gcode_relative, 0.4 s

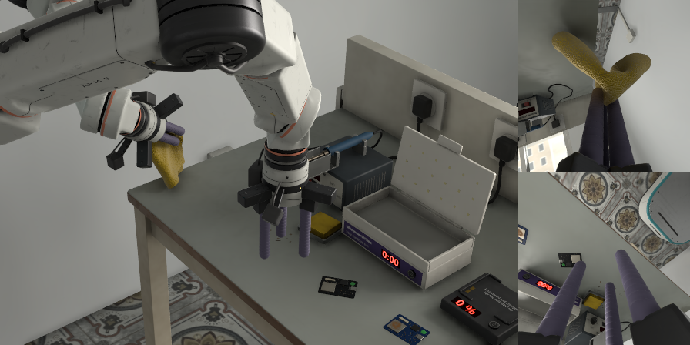R 490 -362 97, 0 0 -100, -100 7 0, 54. L 544 31 97, 73 32 -60, -29 95 15, 9. Camera -214 -1190 919, 52 66 -54, 79 -62 1

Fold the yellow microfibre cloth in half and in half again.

T2 G91 G1 X3.8 Y57.9 Z-30.4 A8.9 B-0.7 C-0.1 S4.5
